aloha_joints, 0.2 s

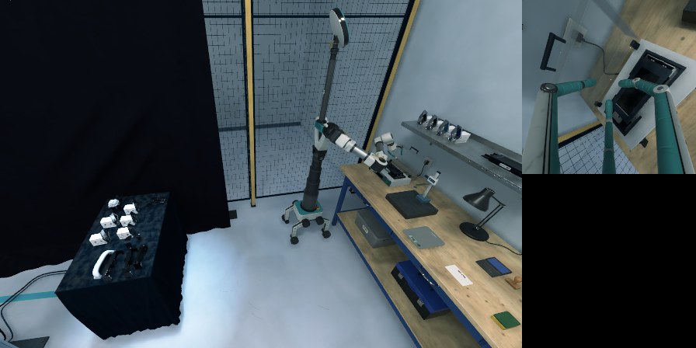R joints 58 53 -65 118 36 -77 -117, 690 -248 1137, 67 -2 -74, -74 2 -67, 48, tips 0 -35 200, 24 14 200, -24 14 200. Torso joints 515. Base. Camera -940 -1654 2209, 17 79 -59, 98 -22 0
[1.019, 0.931, -1.142, 2.051, 0.624, -1.335, -2.040, 0.27, 0.000, -0.035, 0.200, 0.024, 0.014, 0.200, -0.024, 0.014, 0.200, 0.515, 0.000, 0.000, 0.000]

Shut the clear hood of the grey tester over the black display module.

[1.025, 0.896, -1.137, 1.994, 0.474, -1.251, -2.023, 0.20, 0.000, -0.029, 0.198, 0.014, 0.008, 0.197, -0.014, 0.008, 0.197, 0.515, 0.000, 0.000, 0.000]
